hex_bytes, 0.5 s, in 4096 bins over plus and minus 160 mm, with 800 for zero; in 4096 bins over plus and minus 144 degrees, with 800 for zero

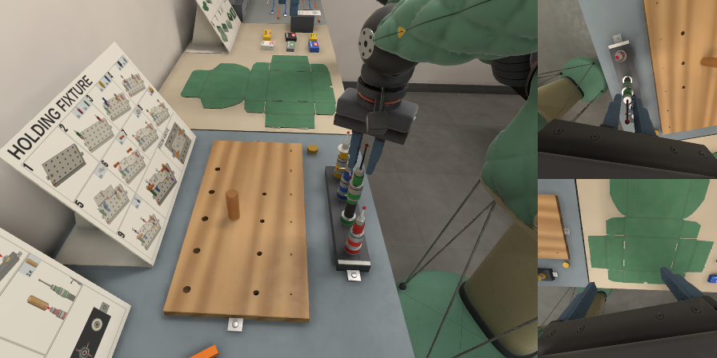R 54 243 984, 0 100 0, -22 0 97, 110. L 165 357 435, 0 100 0, -87 0 50, 21. Base. Camera 516, 0 67 74, 100 -1 0

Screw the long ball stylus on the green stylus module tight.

7FC8027FE8008008000007FF8018037FE8007FCECA800800800
